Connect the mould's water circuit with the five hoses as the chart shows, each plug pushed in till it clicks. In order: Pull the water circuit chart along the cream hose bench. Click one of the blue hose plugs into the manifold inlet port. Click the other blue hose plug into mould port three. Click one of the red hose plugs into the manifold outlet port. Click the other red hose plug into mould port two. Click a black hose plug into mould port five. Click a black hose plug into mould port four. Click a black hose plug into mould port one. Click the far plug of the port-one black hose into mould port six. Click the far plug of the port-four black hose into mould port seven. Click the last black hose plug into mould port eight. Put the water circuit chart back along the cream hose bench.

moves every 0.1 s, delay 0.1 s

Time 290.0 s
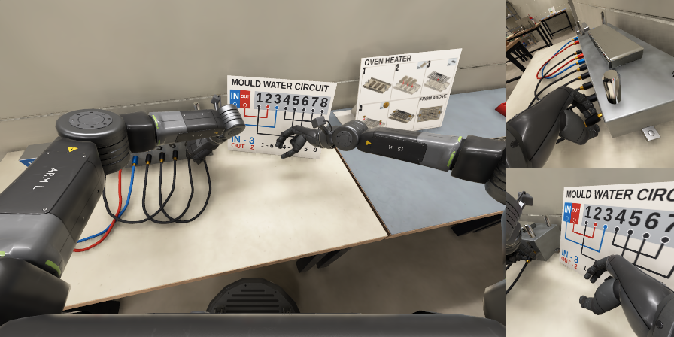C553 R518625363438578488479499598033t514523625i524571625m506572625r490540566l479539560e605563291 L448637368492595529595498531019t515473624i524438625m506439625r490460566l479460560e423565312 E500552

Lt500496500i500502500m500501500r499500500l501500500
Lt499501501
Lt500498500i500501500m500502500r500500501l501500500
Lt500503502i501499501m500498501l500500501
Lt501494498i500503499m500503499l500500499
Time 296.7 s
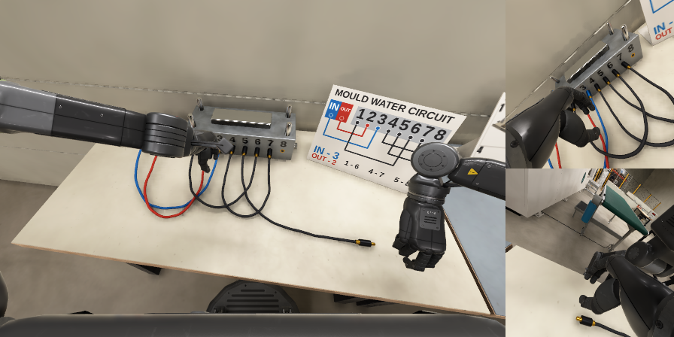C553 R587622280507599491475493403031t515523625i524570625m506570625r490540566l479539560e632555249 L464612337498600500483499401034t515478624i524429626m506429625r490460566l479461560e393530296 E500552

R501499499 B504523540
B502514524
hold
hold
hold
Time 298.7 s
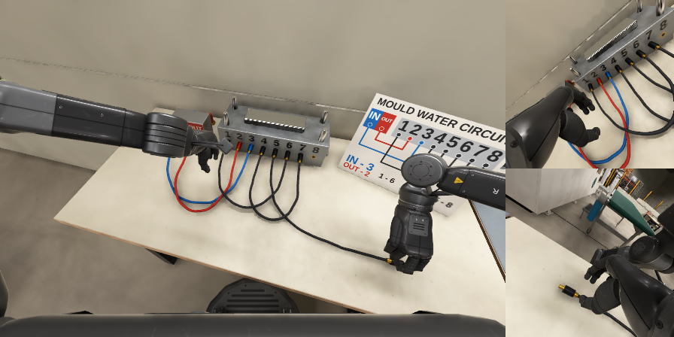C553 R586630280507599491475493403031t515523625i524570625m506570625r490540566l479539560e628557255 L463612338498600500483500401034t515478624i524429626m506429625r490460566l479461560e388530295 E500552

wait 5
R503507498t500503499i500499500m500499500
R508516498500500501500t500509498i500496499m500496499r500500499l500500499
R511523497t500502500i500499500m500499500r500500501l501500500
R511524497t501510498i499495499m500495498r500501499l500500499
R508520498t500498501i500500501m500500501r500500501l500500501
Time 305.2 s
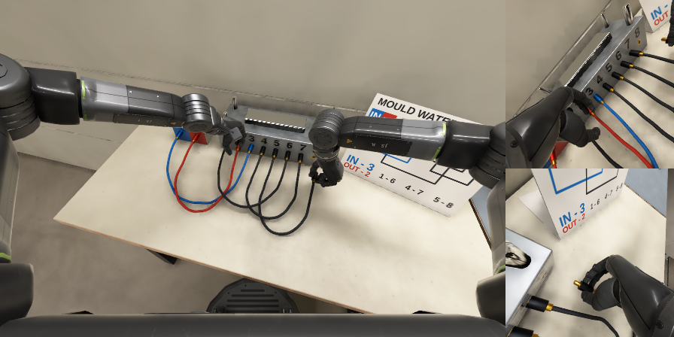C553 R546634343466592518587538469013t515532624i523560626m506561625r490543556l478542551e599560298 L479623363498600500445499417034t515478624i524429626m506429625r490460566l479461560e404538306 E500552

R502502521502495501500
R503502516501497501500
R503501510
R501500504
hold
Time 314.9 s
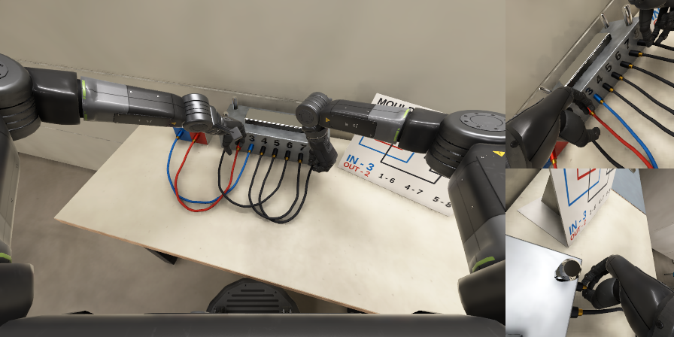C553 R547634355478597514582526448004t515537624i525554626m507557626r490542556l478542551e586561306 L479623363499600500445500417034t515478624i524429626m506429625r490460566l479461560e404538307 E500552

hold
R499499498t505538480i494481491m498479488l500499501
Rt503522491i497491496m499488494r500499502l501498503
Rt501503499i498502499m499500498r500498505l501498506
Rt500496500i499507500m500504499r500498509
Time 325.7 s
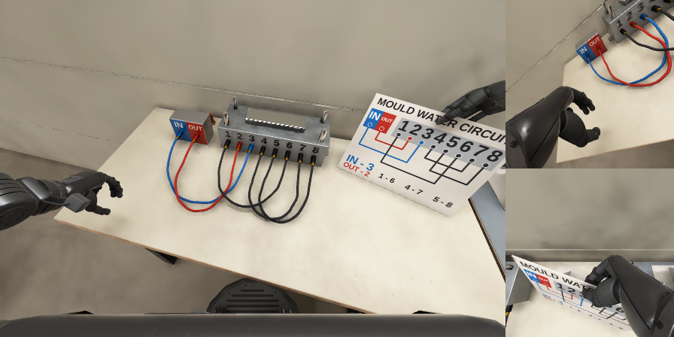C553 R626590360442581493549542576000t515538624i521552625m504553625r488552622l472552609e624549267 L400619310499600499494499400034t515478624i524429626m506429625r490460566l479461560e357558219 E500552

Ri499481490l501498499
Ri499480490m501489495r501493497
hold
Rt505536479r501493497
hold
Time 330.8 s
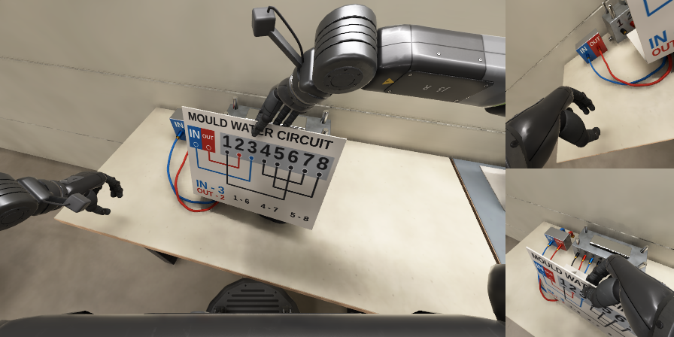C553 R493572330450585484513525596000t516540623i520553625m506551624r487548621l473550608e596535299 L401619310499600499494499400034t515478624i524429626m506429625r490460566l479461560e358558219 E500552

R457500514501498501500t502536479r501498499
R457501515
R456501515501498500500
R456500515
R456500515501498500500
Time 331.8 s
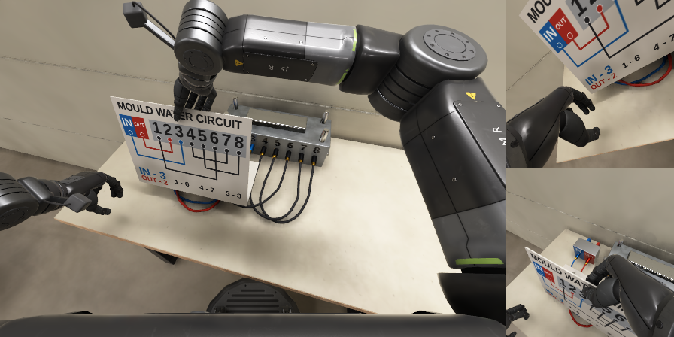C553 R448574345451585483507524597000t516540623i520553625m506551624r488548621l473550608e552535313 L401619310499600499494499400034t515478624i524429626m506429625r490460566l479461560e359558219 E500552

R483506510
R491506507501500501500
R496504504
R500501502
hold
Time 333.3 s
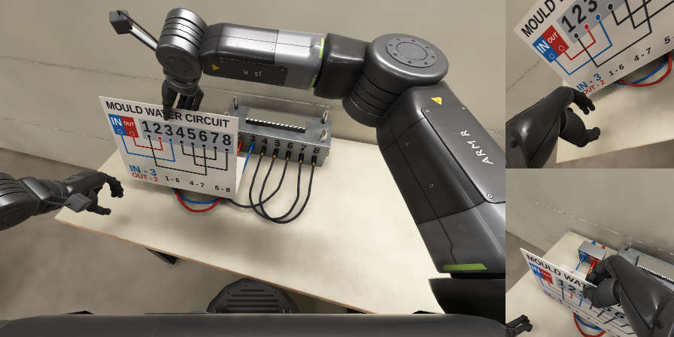C553 R441578349451586483507523597000t515540623i521552625m503551624r488549622l473550608e542538313 L401619310499600499494499400034t515478624i524429626m506429625r490460566l479461560e359558219 E500552

hold
R502499499501499500500
R502500499503499499500
R502502499504499499500
R501502498504499500500
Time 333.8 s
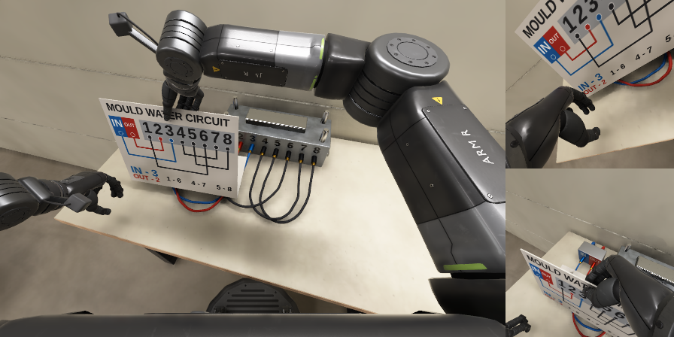C553 R442578349452586485506520598000t516540623i521552625m503551624r488549622l473550608e543538313 L401619310499600499494499400034t515478624i524429626m506429625r490460566l479461560e359558219 E500552

R501503499503499500500
R502504499
R502505499501500500500
R502505499
R501505499
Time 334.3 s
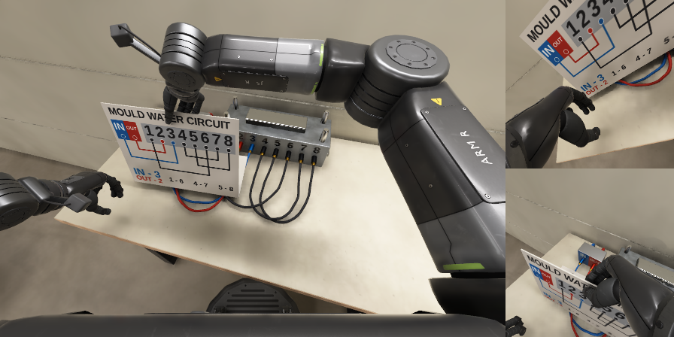C553 R442581349452587488505516599000t516540623i521552625m503551624r488549622l473550608e543538314 L401619310499600499494499400034t515478624i524429626m506429625r490460566l479461560e359558219 E500552

hold
R501501499t501535480r500497499
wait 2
R502500499t500519492i499489495m501496498r500499499
Rt501500500i500499500m500499500r501500500
R502500500t500499500i500501500m500501500r500501500l500501500
Rt499499500i500501500m500502500r500502500l500502500
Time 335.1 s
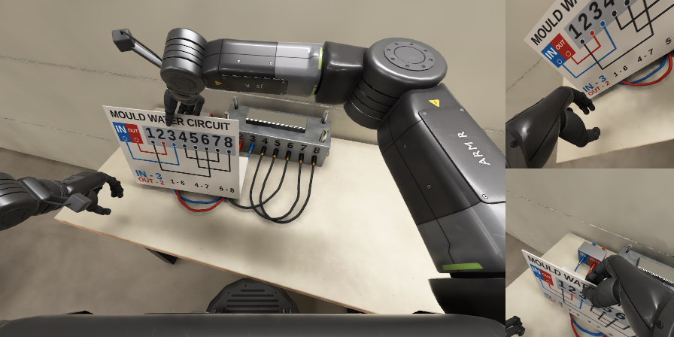C553 R442582349452587488505516599000t516539623i522553625m503551624r488549622l473550608e543539314 L401619310499600499494499400034t515478624i524429626m506429625r490460566l479461560e359558219 E500552

Rt499499499i500501499l500503500
Rl500502500
Rt499497500i500504500m499504500r500504500l500504500
Rt499497500
Rt499494500i500507500m500509500r501508500l500507500
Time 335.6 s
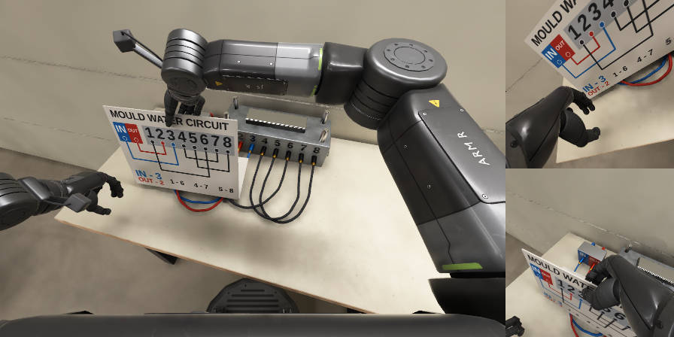C553 R442582349452587488505516599003t516536623i522556624m503554624r488552621l473554608e543539314 L401619310499600499494499400034t515478624i524429626m506429625r490460566l479461560e359558219 E500552

Rt499493501i500507501m501509501r500509500l498512501
Rr500509500l499511501
Rt500497501r499507500
Rt500495500i499505500m500505500r500508500l500506500
Rt500494500i499507500m500507500r500508500l500507500
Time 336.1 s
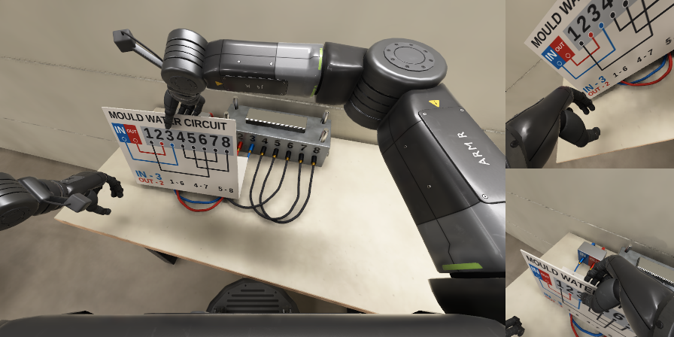C553 R442582349452587488505516599021t515529624i522564626m504564625r488564621l472567609e543539314 L401619310499600499494499400034t515478624i524429626m506429625r490460566l479461560e359558219 E500552

hold
hold
hold
hold
Rt500495500i500504499m500505500r500505500l500505500
Rt500494500i500505499r500506500l500506500
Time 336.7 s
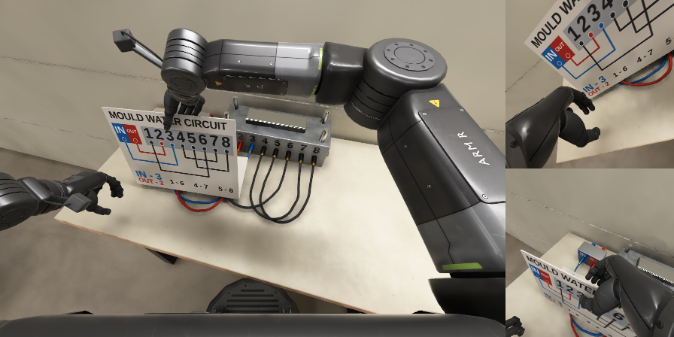C553 R442582349452587488505516599034t515523624i521571626m504571625r488572621l472574609e543539314 L401619310499600499494499400034t515478624i524429626m506429625r490460566l479461560e359558219 E500552

Ri500505500
Rr500502500
hold
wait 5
R502495500m501501500
R503489501t500498500i500501500m501502500r500501500l500501500
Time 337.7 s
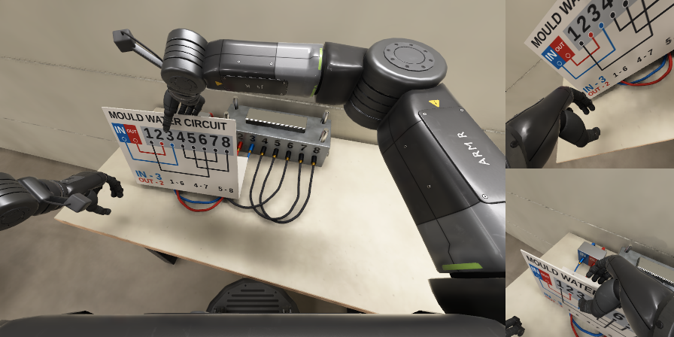C553 R442582349452587488505516599044t515517624i521577626m503576625r488577621l472580609e543539314 L401619310499600499494499400034t515478624i524429626m506429625r490460566l479461560e359558219 E500552

R504480503
R506475505t500498500i500502500m500502500r500502500l500502500
R508472506
R512474505t500498500i500503500m500502500r500503500l500503500
R519477505m500502500l500502500
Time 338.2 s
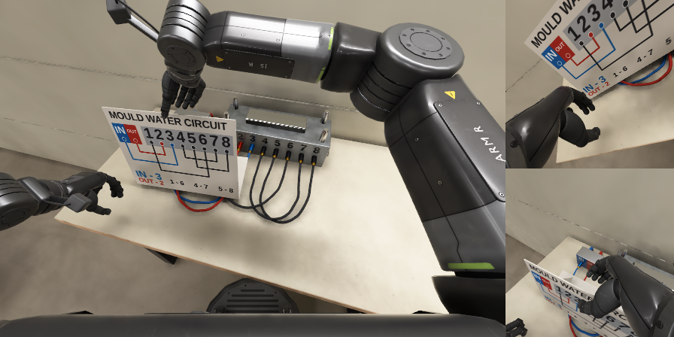C553 R444572351452587488505516599049t514515624i521579626m504579625r488579621l472582609e544535313 L401619310499600499494499400034t515478624i524429626m506429625r490460566l479461560e359558219 E500552

R528481505t501497500m500502500r500502500l500502500
R535484505i500502500m500502500r500502500l500502500
R539486505t500497500m500502500r500502500
R541488505i500503500m500503500r500503500l500502500
R539489505t500498500
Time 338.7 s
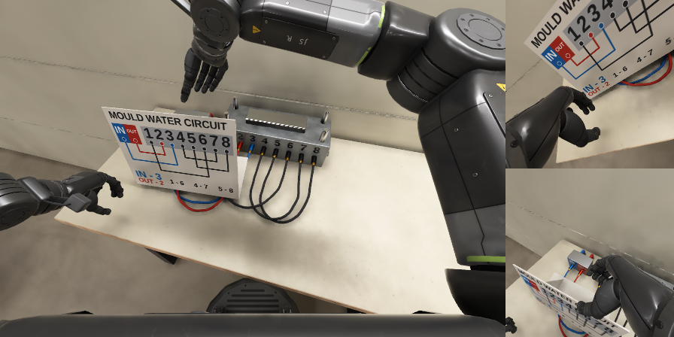C553 R459563354452587488505516599055t515511624i521582626m504582625r487583621l472585609e556531312 L401619310499600499494499400034t515478624i524429626m506429625r490460566l479461560e358558219 E500552

R531491504t500498500l500501500
R522493502
R512496501
hold
hold
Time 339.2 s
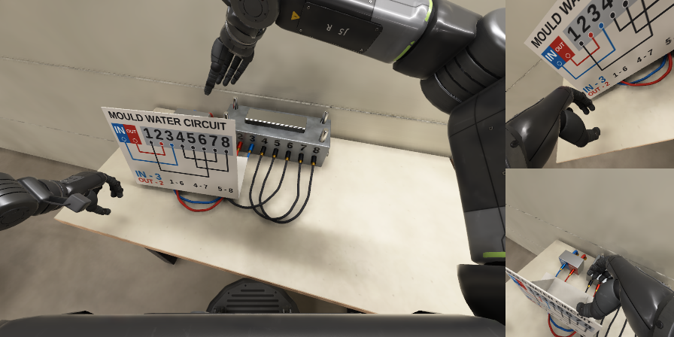C553 R470560356452587488505516599059t515509624i521584626m504584625r487584621l472586609e568531311 L401619310499600499494499400034t515478624i524429626m506429625r490460566l479461560e358558219 E500552

hold
hold
hold
hold
hold
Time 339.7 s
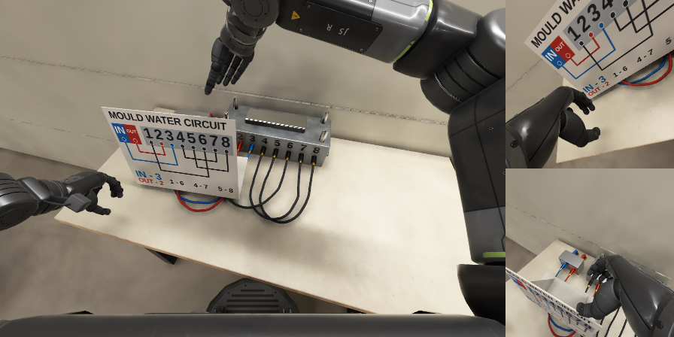C553 R471560356452587488505516599059t515509624i521584626m504584625r487584621l472586609e568531311 L401619310499600499494499400034t515478624i524429626m506429625r490460566l479461560e358558219 E500552

hold
hold
hold
hold
hold
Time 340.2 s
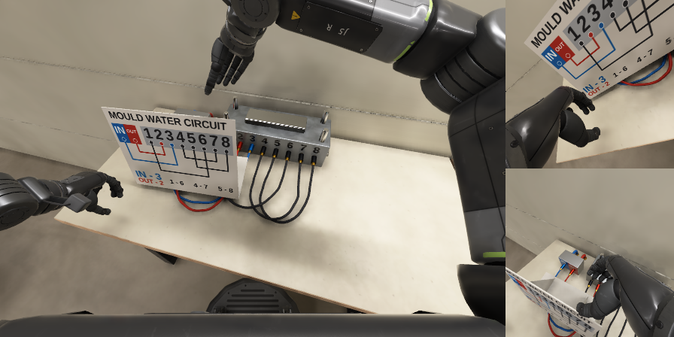C553 R471560356452587488505516599059t515509624i521584626m504584625r487584621l472586609e568531311 L401619310499600499494499400034t515478624i524429626m506429625r490460566l479461560e358558219 E500552

done
